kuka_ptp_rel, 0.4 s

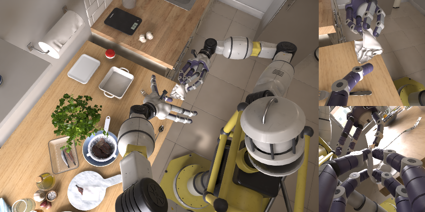R joints 120 111 -135 121 164 -64 32, 413 -423 60, 19 98 -4, 75 -17 -64, 0, tips 28 -13 236, 29 12 236, -29 9 236, -29 -15 236. L joints 129 -2 -132 101 -143 -36 -19, 458 -287 92, -36 -75 -55, -91 41 5, 202, tips 29 158 208, 29 -164 206, -29 -8 236, -29 164 206. Torso joints 522. Camera 462 322 1295, 4 -40 -91, -93 -35 11

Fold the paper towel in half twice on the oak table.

R: PTP_REL {A1 -5.54, A2 -1.76, A3 4.96, A4 0.29, A5 -0.04, A6 1.96, A7 15.71}
L: PTP_REL {A1 0.00, A2 -0.03, A3 -0.04, A4 -0.11, A5 -0.02, A6 -0.10, A7 0.05}
